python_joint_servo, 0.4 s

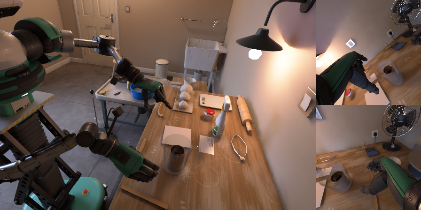R joints 28 18 -26 98 11 -65 76, 604 -99 187, 35 55 -76, 85 -53 0, 62, tips 15 9 125, 21 85 125, 4 85 125, -12 86 122, -28 88 110. L joints 74 51 -79 108 -152 50 -118, 588 114 267, 41 -10 -91, -88 21 -42, 68, tips 15 10 124, 15 -102 125, 6 -43 74, -10 -40 66, -22 -39 60. Torso joints 405. Camera 699 -485 684, -16 82 -55, 97 22 6
right.servo_j([0.487, 0.321, -0.448, 1.716, 0.193, -1.130, 1.328])
right.gripper.move(0.062)
right.move_thumb(0.015, 0.009, 0.125)
right.move_index(0.021, 0.085, 0.125)
right.move_middle(0.004, 0.085, 0.125)
right.move_ring(-0.012, 0.086, 0.122)
right.move_little(-0.028, 0.088, 0.110)
left.servo_j([1.297, 0.883, -1.387, 1.887, -2.647, 0.878, -2.053])
left.gripper.move(0.068)
left.move_thumb(0.015, 0.010, 0.124)
left.move_index(0.015, -0.102, 0.125)
left.move_middle(0.006, -0.043, 0.074)
left.move_ring(-0.010, -0.040, 0.066)
left.move_little(-0.022, -0.039, 0.060)
torso.move(0.405)

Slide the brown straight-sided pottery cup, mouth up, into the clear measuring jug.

right.servo_j([0.493, 0.331, -0.436, 1.757, 0.211, -1.180, 1.323])
right.move_little(-0.028, 0.089, 0.109)
left.servo_j([1.297, 0.883, -1.387, 1.888, -2.648, 0.879, -2.052])
left.move_thumb(0.015, 0.011, 0.124)
left.move_index(0.015, -0.103, 0.125)
left.move_little(-0.021, -0.039, 0.060)
